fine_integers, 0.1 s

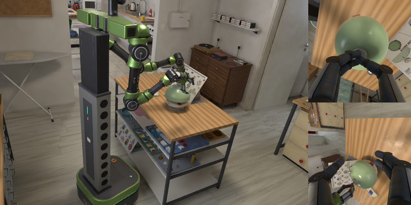R 499 -362 328, 62 -12 -78, -78 0 -62, 72, tips 0 -45 146, 12 44 147, -12 44 147. L 658 -115 250, -7 -1 -100, 99 14 -7, 0, tips 0 -1 138, 12 -4 142, -12 -5 142. Base. Camera -927 -1407 1093, 63 62 -47, 73 -68 9
49903,-36156,32753,-18356,19114,-7658,7208,0,-4533,14552,1151,4385,14680,-1151,4385,14680,65805,-11479,24972,-20255,-23431,874,0,0,-62,13777,1151,-393,14179,-1152,-500,14239,0,0,0

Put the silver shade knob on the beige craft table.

49923,-36071,32771,-18360,19110,-7664,7209,0,-4559,14552,1152,4394,14698,-1152,4394,14698,65818,-11420,25114,-20037,-23621,849,861,0,1498,14531,1151,-1391,14640,-1151,-1348,14635,20,1,4
